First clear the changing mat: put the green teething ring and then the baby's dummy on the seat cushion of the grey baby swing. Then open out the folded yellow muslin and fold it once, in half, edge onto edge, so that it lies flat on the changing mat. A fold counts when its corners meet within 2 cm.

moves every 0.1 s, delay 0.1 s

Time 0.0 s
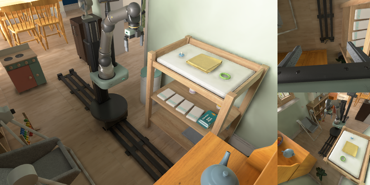C540 R491640523500600500575500566110e443626584

hold
B503500500
B511500500
B521500500
B531500500
B540500499
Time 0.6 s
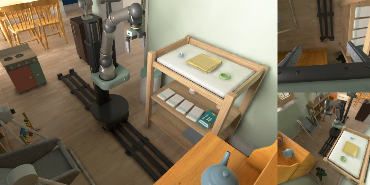C540 R496640516500600500575500566110e448626578

B549500499
B555500500
B560500500
B563500499
B565500499
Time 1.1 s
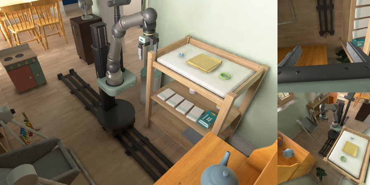C540 R517640492500600500575500566110e469626554

B564500500
B563500500
B560500499
B555500499
B548500500
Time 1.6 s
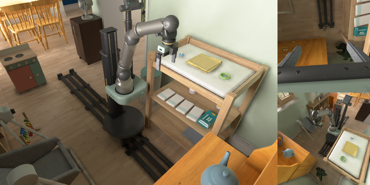C540 R540640466500600500576500566110e492626528

B540500500
B532500499
B523500499
B512500500
hold
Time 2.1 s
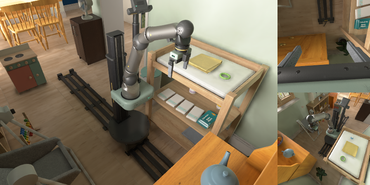C540 R550640454500600500576500565110e502626516

hold
hold
hold
hold
R509501508500495499500
R519502517500490498500
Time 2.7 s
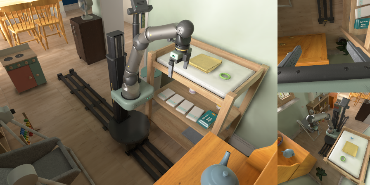C540 R550640455500600500575500566110e502626517

R528502526500485497500
R534503532499481496500
R538503535499479496500
R539503536500478496500
R539504536500478496500
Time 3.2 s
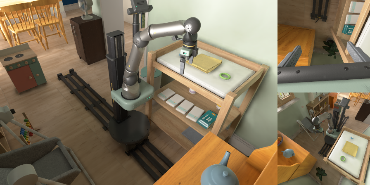C540 R568641471506600500548497588110e504625523

R539504537500478495500
R540504536500478495500
R539504536500478495500
R539504537500478496500
R539503537500479496500
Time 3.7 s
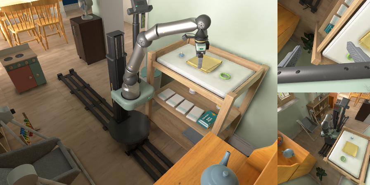C540 R590644491514599504507495600110e511626524

R539504536500479495500
R539503536500478495500
R539503536500478495500
R539505536500479495500
R536504535499480496500
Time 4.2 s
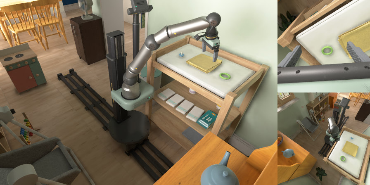C540 R612646512519598511465497593110e526632524

R534503533499481496500
R526503525500485497500
R517502517500490498500
R509501508500495499500
hold
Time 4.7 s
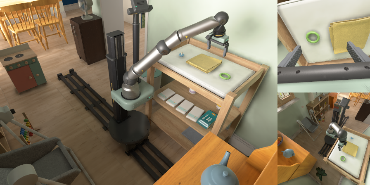C540 R627647526520597515440500580110e541642527

hold
R500500500
R501502500
R507509500500502500500
R514518499500505500500
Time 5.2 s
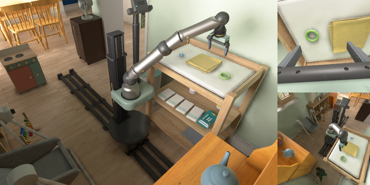C540 R628649526521597515440500580110e541642527

R523530499500507501500
R528538499499508501500
R533543499499509501500
R533543498499510501500
R531542499499510501500
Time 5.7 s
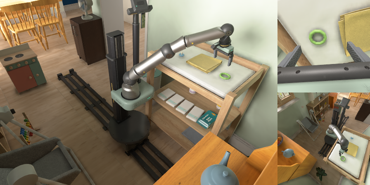C540 R644670525520597511454500589110e550650527

R527537499499509501500
R521527499500506501500
R515519499500504501500
R507509500
R502503500
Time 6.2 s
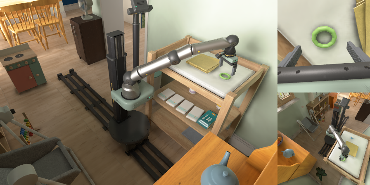C540 R654684525519598508464499593110e559661529

hold
hold
R502510502
R504519504499500500500
R504521503
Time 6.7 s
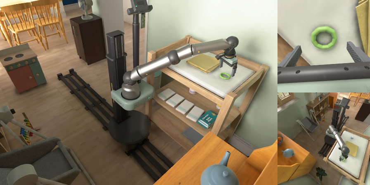C540 R655688525519598507464500593110e558659529

R503518502
R502517501
R502516502
R501509501
hold
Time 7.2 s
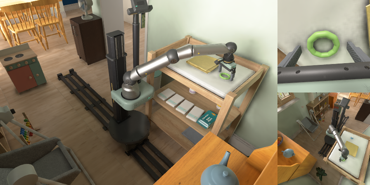C540 R656696526519598507464500593110e556657528

hold
R500500500500500500460
R500500500500500500460
R500500500500500500460
R500500500500500500485
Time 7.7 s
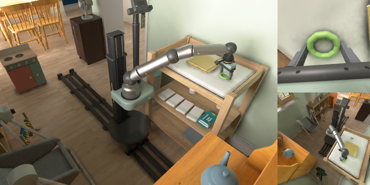C540 R656696526520598507464500593073e556657528

hold
hold
R500498500
R498489499501500499500
R495478498501500498500
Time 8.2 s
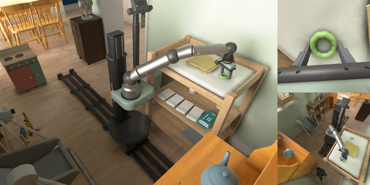C540 R656694526520598508464500593064e556656527

R493471497501500497500
R492470496501502497500
R490466492502506495500
R488462491502509493500
R488467491502508494500
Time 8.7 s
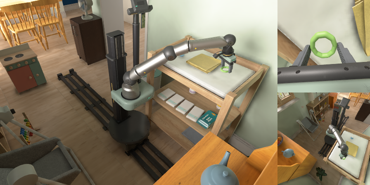C540 R650676523529595508472501596064e547648526

R491477494501506496500
R496489496
R499496499500501499500
hold
hold
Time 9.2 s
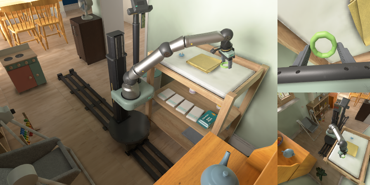C540 R648670521534594507478501597064e543644526

R487499496500504500500
R471498490500510500500
R455496484501515500500
R447498479501518500500
R441498474500520500500
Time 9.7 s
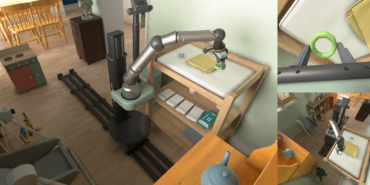C540 R630669514535594500499500600064e522630528

R441501471500522501500
R442503466501522501500
R444504463501521501500
R447507460501519502500
R450509457501517503500
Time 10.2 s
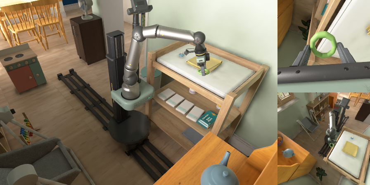C540 R598671495532594488538499592064e496621537

R453511453501516503500
R456513452501515503500
R459515450501515502500
R460516449501515502500
R458518451501516503500
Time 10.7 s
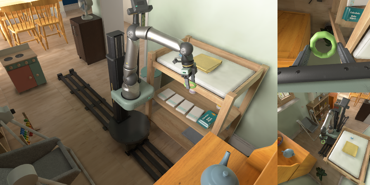C540 R573678468523596482564499577064e491620537

R456520454501516503500
R454521457501515502500
R452522460501515501500
R450523463500515501500
R448525467500515501500
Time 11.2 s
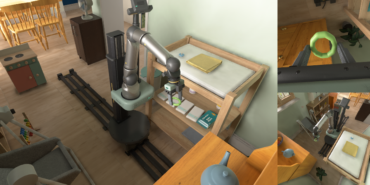C540 R547691444514597479584499554064e491621532

R447526471500515500500
R446527474499514500500
R445528477499514501500
R444529480500514501500
R443529482500514500500
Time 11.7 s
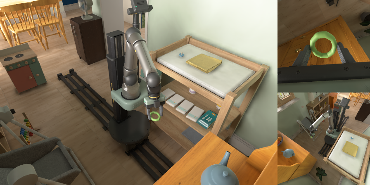C540 R516706430507597475596500529064e489621527

R443528483500514500500
R442528485500514500500
R442528487499514500500
R441528489499514501500
R441527490500514501500
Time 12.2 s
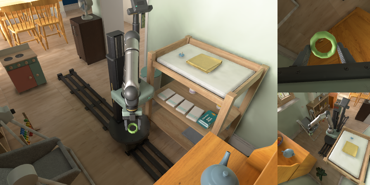C540 R484723422501597474600500502064e488624517

R440526492500513500500
R440526495500513500500
R439526497500513500500
R439526498500513500500
R438525500500513501500
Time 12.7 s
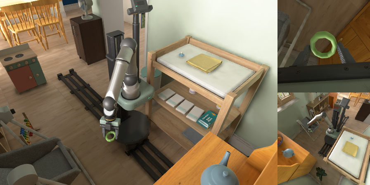C540 R449737420495597475597499476064e481629503

R439524502500513501500
R438523504499514500500
R438522505500513500500
R438521506501512500500
R439521508502512499500
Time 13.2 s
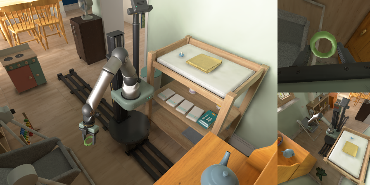C540 R415751422489597478588500453064e468639489

R438520510502512498500
R439519511503511498500
R438518512503511498500
R439518512502512498500
R441517513502511498500
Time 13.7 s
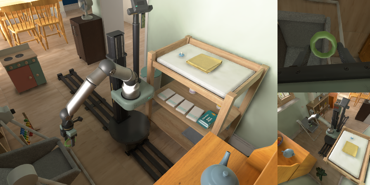C540 R380761428489598486575499434064e448654480

R446515512503510499500
R459511509502508499500
R473507506501505499500
R486503503
R496502501
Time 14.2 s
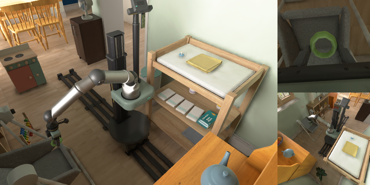C540 R360767433490599491566500425064e435666478

hold
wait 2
R500503500e499502502
R500510500e499509502
R500516500e500516500
R501522499e500520499
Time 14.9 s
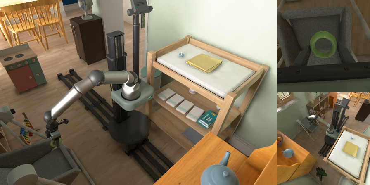C540 R360770433490599491566500425064e434670478

R500525499e499522499
R500522500e499521500
R500519500e501519501
R500519500e501519500
R500519500e500519500
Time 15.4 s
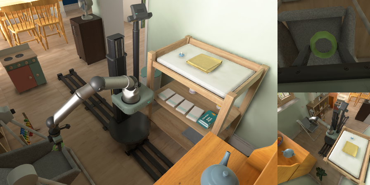C540 R360783433490599491566500425064e434682478

R500519500e500519500
R500519500e500519500
R500519500e500519500
R500518500e501518500
R500518500e501518500
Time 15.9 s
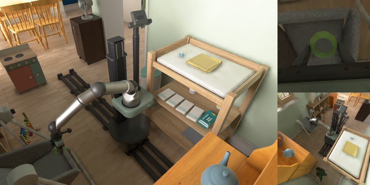C540 R360793433490599491566500425064e434692478

R500517500e501518501
R500513500e501517502
R500507500e501510501
Re501502500
hold
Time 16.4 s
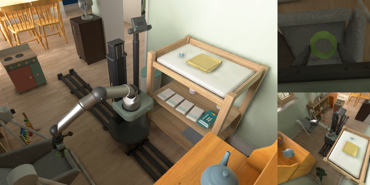C540 R360800433490599491566500425064e435699478

R500501500
hold
hold
R496507496500501501500
R489518490499501502500
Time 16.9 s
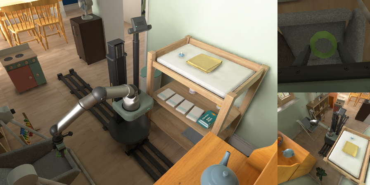C540 R359801432489599491566500425064e434700478

R482531484498500502500
R476542479497500503500
R476545479497500503500
R481541483498500503500
R486535488
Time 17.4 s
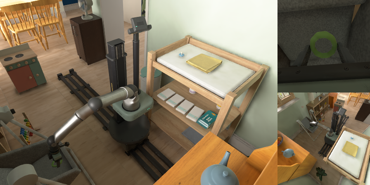C540 R348822422485598487566500425064e424723473

R490532491499500501500
R492530493
R493530494
R495528495
R497525497
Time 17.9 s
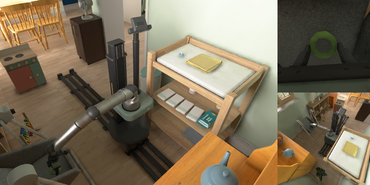C540 R344839418484598487566500425064e419742473

R497517498
hold
R500501500
hold
hold
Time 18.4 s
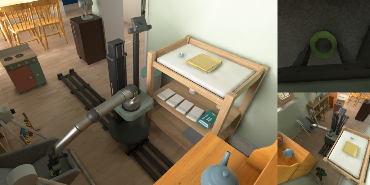C540 R343844418484598486566500425064e418747474

R500501500
R500503500
R500504500
R500504500
R500505500
R500505500
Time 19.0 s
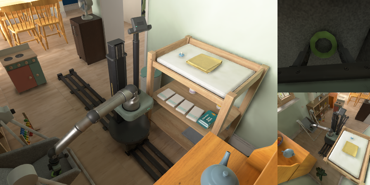C540 R343846418484598486566500425064e418749474

R500504500
R500504500
R500505500
R500500500
hold
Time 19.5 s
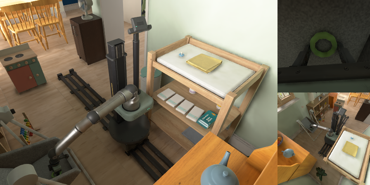C540 R343847418484598486566500425064e418751474

hold
hold
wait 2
R500500500500500500538
hold
hold
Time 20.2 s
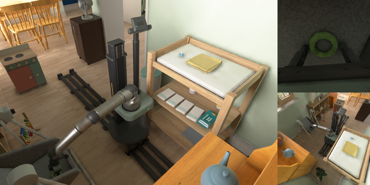C540 R343847418484598486566500425102e418750474

hold
hold
R500494500
R500485500
R502472502
R505462506
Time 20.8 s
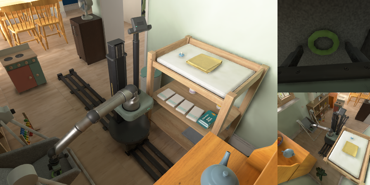C540 R343843418484598486566500425102e419743473

R509455508
R511452510
R514451513
R518454517
R522459519
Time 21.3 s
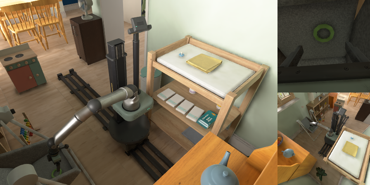C540 R349817424484598486566500425102e427713475

R524463521
R522470521
R519479517
R512488511
R505495504
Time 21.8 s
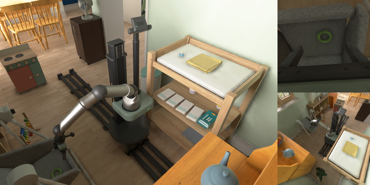C540 R361800434484598486566500425102e437694481

hold
hold
R502499500
R513493497500498500500
R527485493499495500500
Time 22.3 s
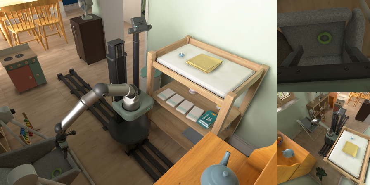C540 R364798434484598486567500425102e439692481

R543476489499491501500
R556470486499489501500
R563466484499488501500
R566465484499487501500
R568464485499487500500
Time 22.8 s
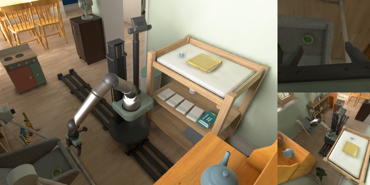C540 R395782426485597480581500441102e459674489

R568464487499487500500
R568464489500487500500
R569464492500486500500
R569465494500485500500
R570465495500485500500
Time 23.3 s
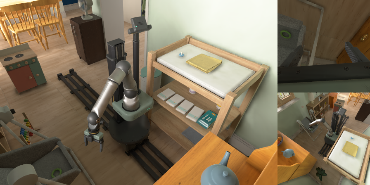C540 R434761421491597476594500465102e477662505

R570465497500485499500
R569464500500485499500
R569464502501485500500
R569464504501485500500
R569464507500485499500
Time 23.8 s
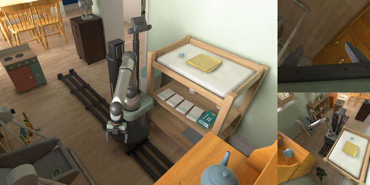C540 R473741421498597474600501494102e484656521

R568463510500485499500
R567462513500484500500
R567462515500484500500
R565462517501484499500
R564462520501484499500
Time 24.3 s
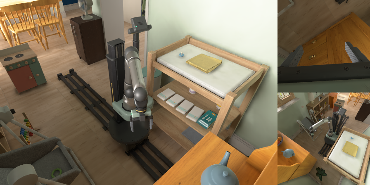C540 R510720428506597475597500524102e486654531

R564461522500484500500
R564461524500484500500
R562463528500484499500
R561465532500484499500
R559467538500483499500
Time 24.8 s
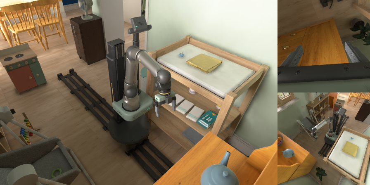C540 R546698443513597478585500553102e490654532

R557469542500483499500
R554470547499482498500
R552472551499482498500
R548474556499482498500
R545478560499482497500
